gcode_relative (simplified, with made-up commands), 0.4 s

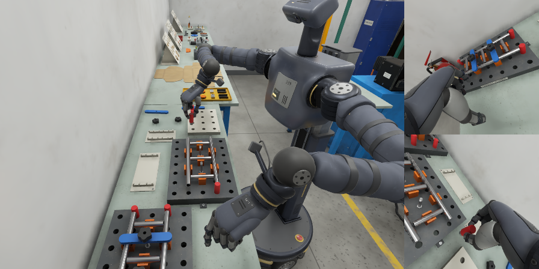R 478 -121 1008, 0 0 -100, 98 20 0, 5, tips 15 33 124, 15 62 125, 7 44 63, -10 42 56, -22 41 51. L 552 466 1032, 0 0 -100, -100 0 0, 54, tips 15 0 124, 15 -94 126, 6 -43 74, -10 -40 66, -22 -39 59. Base. Camera 698 717 1504, -25 -78 -57, -95 30 1

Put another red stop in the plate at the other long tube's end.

T1 G91 G1 X27.8 Y89.9 Z0.6 A-0.2 B0.0 C-2.1 S0.0
T2 G91 G1 X0.0 Y0.0 Z0.0 A0.0 B0.0 C0.0 S54.2
